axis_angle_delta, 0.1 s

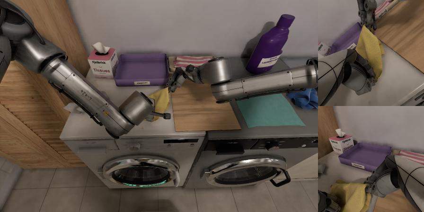R 635 -45 92, -9 58 -81, 99 15 0, 0, tips 17 42 135, 26 53 135, 6 53 136, -11 51 132. L 527 37 13, 0 0 -100, -100 5 0, 0, tips 19 -51 127, 23 -62 132, 6 -66 133, -11 -69 132. Base. Head 0 49. Camera 134 -1 551, 66 0 -76, 0 -100 0

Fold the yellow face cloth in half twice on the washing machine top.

right position: 0.0 0.0 0.0; thumb: 0.4 3.3 -1.4; index: -0.6 -1.7 -0.8; middle: -0.1 -1.0 -0.5; ring: 0.0 0.1 0.0
left position: -0.3 0.0 -0.3; rotation: 0.16 0.96 0.23 0.2; thumb: -0.1 -0.4 -0.1; index: 0.0 0.6 -0.1; middle: 0.0 0.4 0.0; ring: 0.0 0.4 0.0
base: 0.0 0.0 0.0
